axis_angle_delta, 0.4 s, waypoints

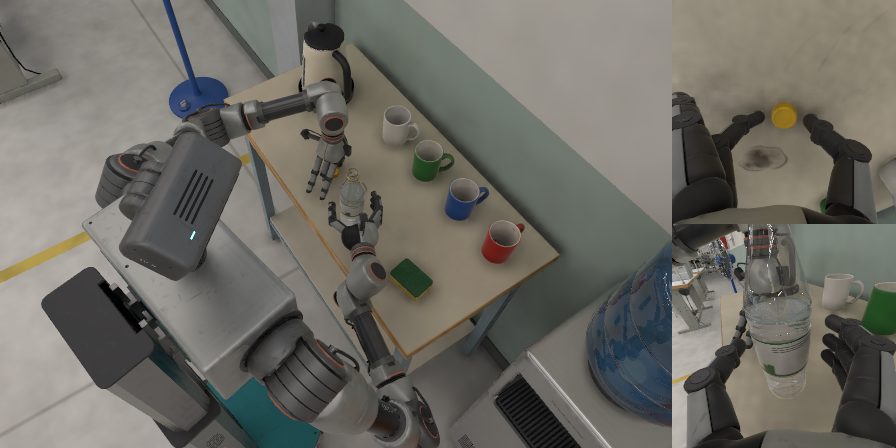R 498 58 87, 59 80 -14, 80 -60 0, 91, tips 0 -55 146, 23 54 147, 0 53 147, -23 53 147. L 575 214 18, 0 0 -100, 96 28 0, 45, tips 0 32 145, 23 -99 132, 0 -30 147, -23 -102 129. Base. Camera -36 -457 1206, 35 39 -85, 72 -69 -2

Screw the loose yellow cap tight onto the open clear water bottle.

right position: 0.2 0.2 -0.1; rotation: -0.01 -0.10 -1.00 0.1; gripper: 9.5; thumb: 0.0 -0.2 -0.1; index: 0.0 0.2 0.0; middle: 0.0 0.3 0.0; ring: 0.0 0.3 0.0
left position: 0.0 0.0 -0.3; gripper: 4.5; thumb: 0.0 0.0 0.0; index: 0.0 -0.4 -0.3; middle: 0.0 0.0 0.0
base: 0.0 0.0 0.0
